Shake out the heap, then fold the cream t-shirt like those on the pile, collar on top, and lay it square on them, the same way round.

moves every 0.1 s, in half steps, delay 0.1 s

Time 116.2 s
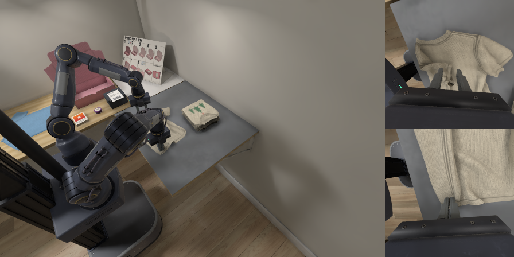C547 R438692393493600494579509560003e441590332 L407679452491600497594510533033e341587458

R485500490
R485500490
R485500490
R485498490
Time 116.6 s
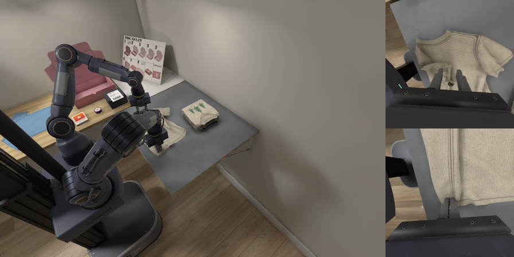C547 R435692391493600494579509560003e439589331 L407679452491600497594510533033e341587458

R485500490
R487500493
R490500495
R493500496
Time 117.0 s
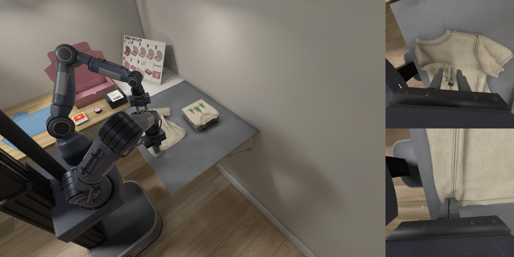C547 R433692390493600494579509560003e438588330 L407679452491600497594510533033e341587458

hold
hold
hold
L499508496500502497503
L500516494500504494497
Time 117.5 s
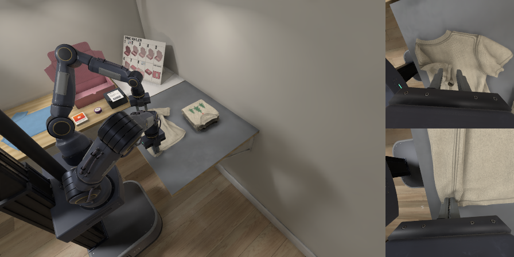C547 R432692390493600494579509560003e438587330 L407679452491600497594509533033e341587458

L500526494502506490500
L499532493503508489500
L500536494502506490500
L502534496
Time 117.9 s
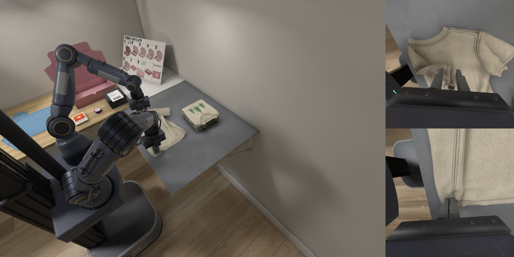C547 R432692390493600494579509560003e438587330 L407685451497600499596503529030e340587459

L500528500
L500518500
L497508500
L499502499
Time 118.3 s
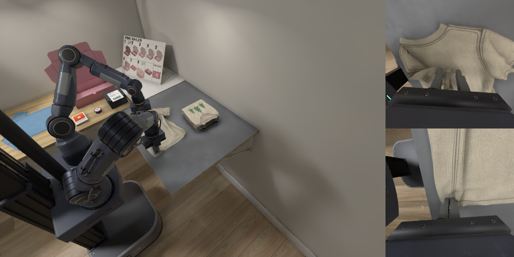C547 R432692390493600494579509560003e438587330 L407690451498600499596502528030e342589460

hold
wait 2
L499502499
L499504499
L499506499
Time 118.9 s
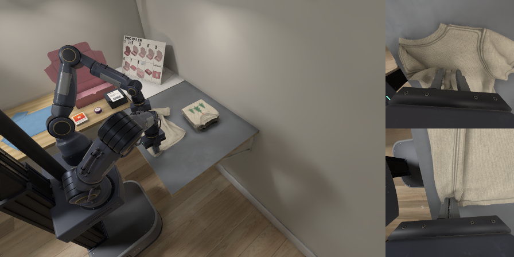C547 R432692389493600494579509560003e438587330 L407691451499600499596502528030e342590460

L499504499
L499504499
L499504499
L497506500
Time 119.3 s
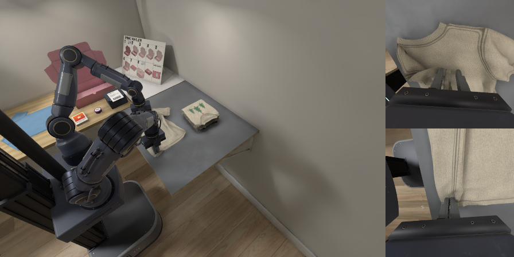C547 R432692390493600494579509560003e438587330 L407692451499600499596502528030e343590461

L497504500
hold
L499500499
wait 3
L496500498500500500490
L493500498500500500490
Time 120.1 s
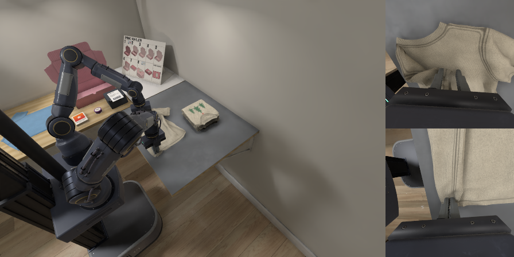C547 R432692390493600494579509560003e438587330 L407693451498600499596502528030e343590461

L492500497500500500490
L492500497
L492500497500500500490
L493500498500500500490
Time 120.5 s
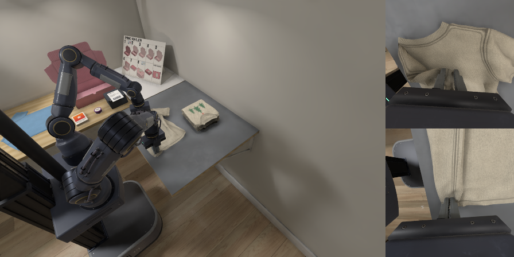C547 R432692389493600494579509560003e438587330 L405693450498600499596502528016e342590461

L492500497500500500492
L492500497501500499495
hold
L496500498500500500500
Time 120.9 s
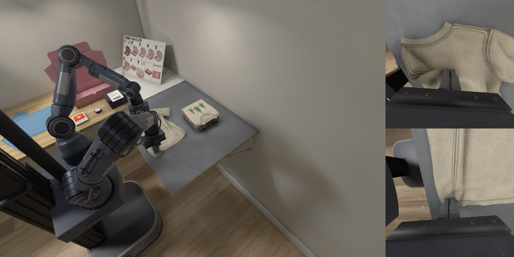C547 R432692390493600494579509560003e438587330 L404693450499600499596501528003e341589460

L499500499
hold
hold
L499494499500500503500
L500490500500502506500
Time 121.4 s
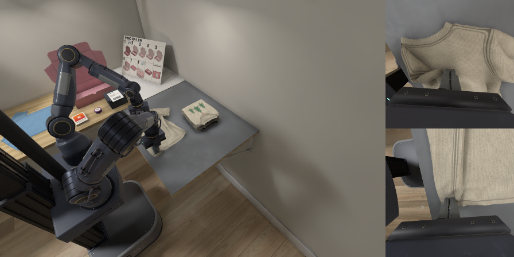C547 R432692390493600494579509560003e438587330 L404693450499600499596502528003e341589460

L501486501500502508500
L501484504498502510500
L503482506498504513500
L503484509495506515500
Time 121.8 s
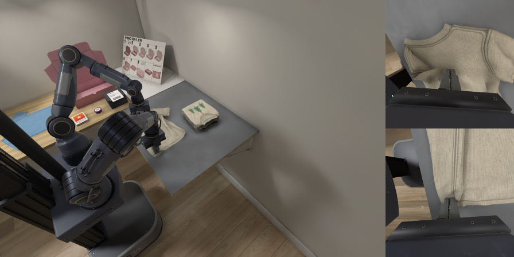C547 R432692389493600494579509560003e438587330 L404690450493600498596507527003e343590460

L504488513497506517500
L504490516497506517500
L507492516498506516500
L507492516498506513500
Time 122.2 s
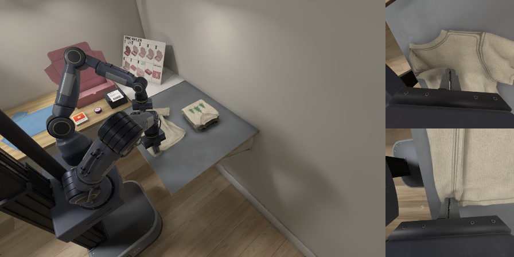C547 R432692390493600494579509560003e438587330 L405688453481598496596519523003e347593461

L505494514498504510500
L501496510498502507500
L500498506
hold
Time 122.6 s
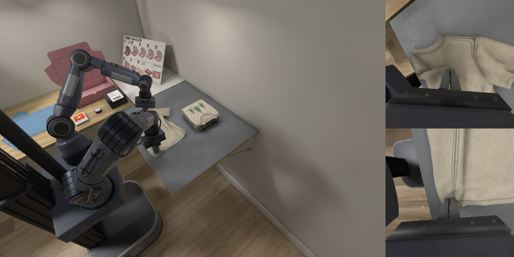C547 R432692390493600494579509560003e438587330 L407687456474596495594527520003e351596462

L499500499
hold
L499500499500502500500
L500500503500502503500
L501500504498502504500
L503500509500502506500
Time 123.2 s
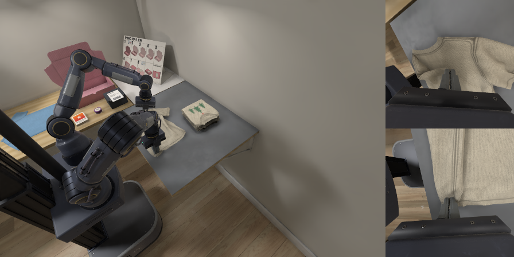C547 R432692389493600494579509560003e438587330 L407687457473596495594528519003e352596462

L503500511498502507500
L504502513498502507500
L505504511497502508500
L507504510498502510500
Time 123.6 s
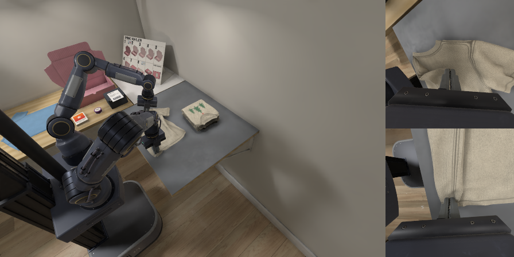C547 R432692390493600494579509560003e438587330 L408687459468595494593532517003e355599463

L505506509498502510500
L505506509498502510500
L505506509498502510500
L504506507498500510500
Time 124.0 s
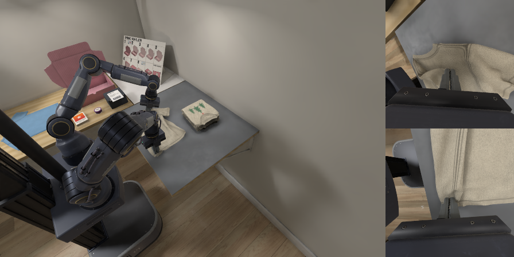C547 R432692389493600494579509560003e438587330 L409688461462592493591539515003e360603463

L501506507498500507500
L500506506498500504500
L501504504498500504500
L499502501500500503500
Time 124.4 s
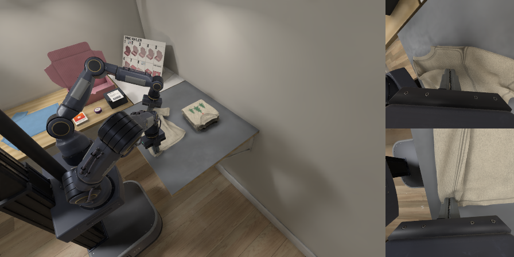C547 R432692390493600494579509560003e438587330 L410690463457590492589544514003e363607463

L499500499
hold
hold
hold
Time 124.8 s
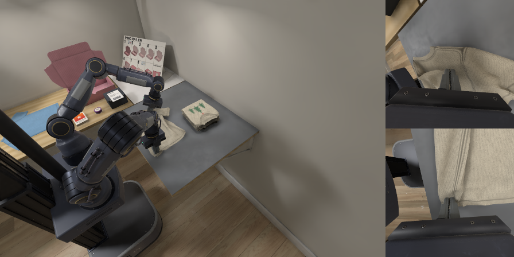C547 R432692389493600494579509560003e438587330 L410690463455589491588545514003e364607463

L496488496502498496500
L493476493503496492500
L486464488507492487500
L482460487507490485500
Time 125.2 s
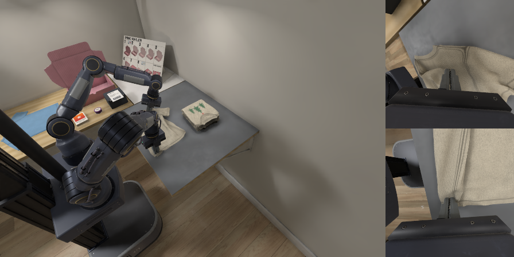C547 R432692389493600494579509560003e438587330 L409687462459591492589542517003e362605463

L476456484508488482500
L472456479509486480500
L470456474508484482500
L467456471506482483500
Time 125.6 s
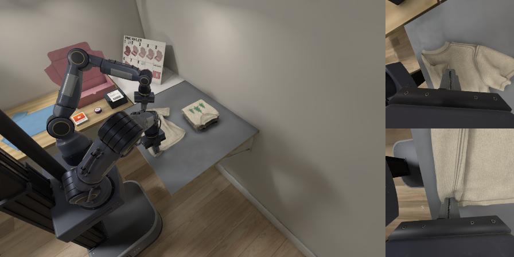C547 R432692390493600494579509560003e438587330 L405679458472596495592528527003e350594460

L463460472506480486500
L458462471507478485500
L458468468507480485500
L460474466507480485500
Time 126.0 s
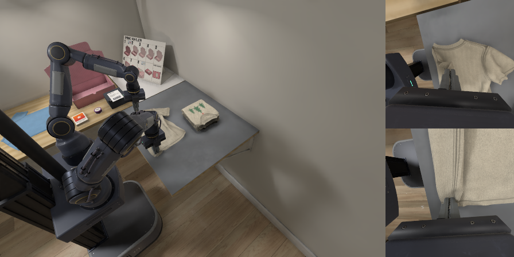C547 R432692390493600494579509560002e438587330 L397671452484599497589516542003e336583455

L460484466505480485500
L458490465505478485500
L456496465506478486500
L454500463506478486500
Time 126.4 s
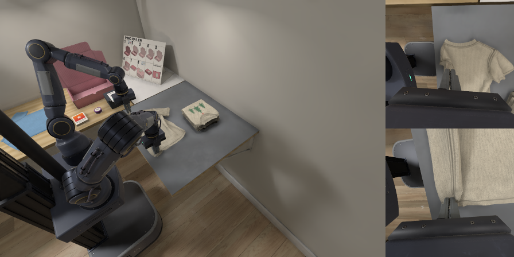C547 R432692390493600494579509560003e438587330 L389668445495600500583504555003e323575446

L456502462506480486500
L453502462506480486500
L453500462507480485500
L451500463506478483500
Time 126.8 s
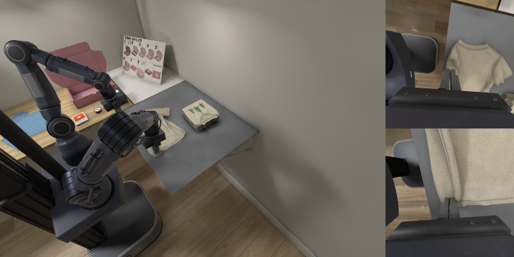C547 R432692390493600494579509560003e438587330 L379669438505600505574493567003e311571436

L454506463506480486500
L458512465509480489500
L463520469507482490500
L467524474506484492500
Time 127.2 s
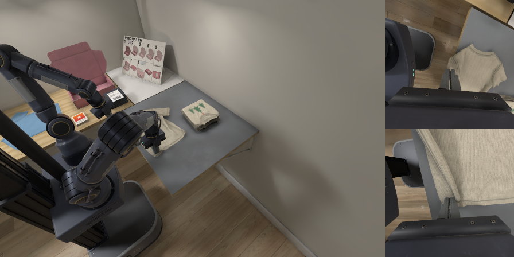C547 R432692389493600494579509560002e438587330 L370670430514598513562482576003e298569425

L474522481506490494500
L482514487504492496500
L489506491
hold
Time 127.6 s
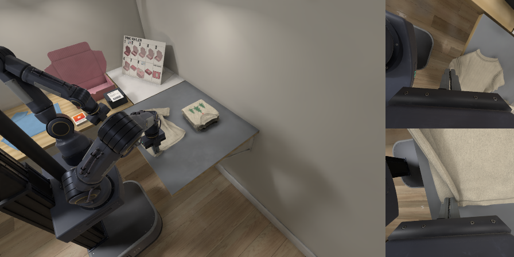C547 R432692390493600494579509560002e438587330 L366674427517597517555476580003e294570422

L499500499
hold
L500498500
L506492506499504501500
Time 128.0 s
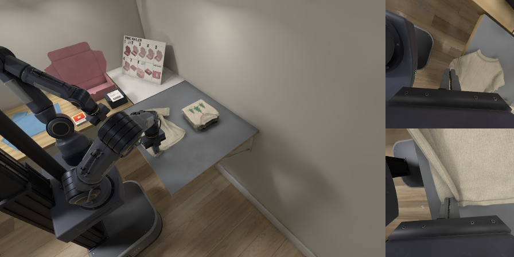C547 R432692390493600494579509560002e438587330 L366675427517597517555477580003e294570422

L514484512497508503500
L522476518494510506500
L526472522494514508500
L530474526493516510500
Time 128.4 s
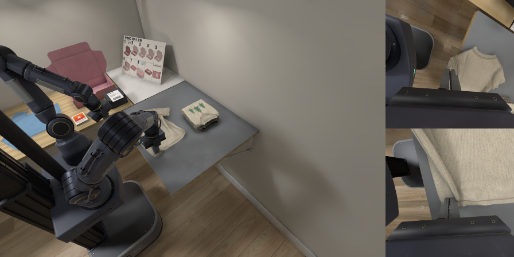C547 R432692389493600494579509560002e438587330 L369671430515598513560481578003e295570423

L532478528491518511500
L536486529491518514500
L535492528493518515500
L535498525494520517500
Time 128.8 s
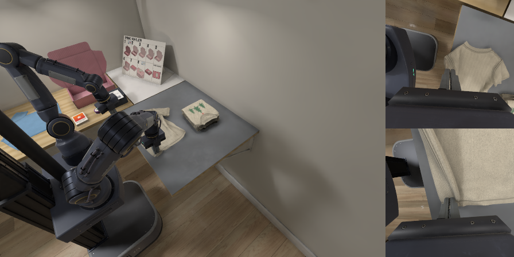C547 R432692390493600494579509560002e438587330 L377667436507600505571491570003e303570430

L535498525494520517500
L538500525494520517500e564520558
L536500526495520515500
L536502526494520517500
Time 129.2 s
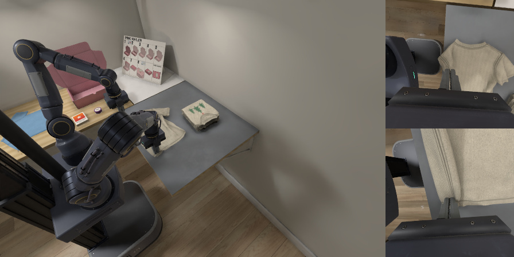C547 R432692390493600494579509560002e438587330 L384667441495600500580504559003e316572441

L537504528494522517500
L537510528493522515500
L536518529493520515500
L536528526493520515500
